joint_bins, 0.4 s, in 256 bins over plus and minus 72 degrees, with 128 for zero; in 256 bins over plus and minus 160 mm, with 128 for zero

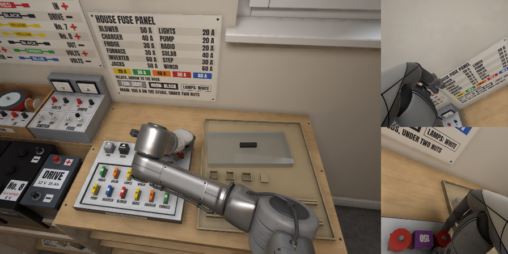R joints 48 25 -65 85 17 -91 103, 695 -122 56, 0 1 -100, 80 -60 -1, 13, tips 15 31 134, 16 73 135, 7 47 73, -11 43 65. L joints 98 41 -49 93 70 -105 66, 688 70 619, 0 0 -100, -100 0 0, 104, tips 9 10 133, 25 -112 135, 7 -113 135, -11 -113 131. Torso joints 834. Base. Camera 257 -187 711, 65 4 -76, 2 -100 -3

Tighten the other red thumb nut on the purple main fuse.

130 150 117 142 138 179 77 37 128 127 128 128 128 128 128 128 130 128 128 130 128 128 128 128 128 128 128 255 128 128 128 128 128 128 128 128 128 128 128 128 127 128 128 128
